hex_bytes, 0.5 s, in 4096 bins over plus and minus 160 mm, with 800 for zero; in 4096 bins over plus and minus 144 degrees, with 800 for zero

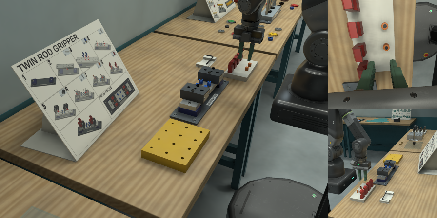R 336 530 1243, 0 100 0, 89 0 -46, 26. Base. Camera 616, 1 53 85, 100 -1 0

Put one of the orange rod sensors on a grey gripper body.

9098879CC800800800C27800800800
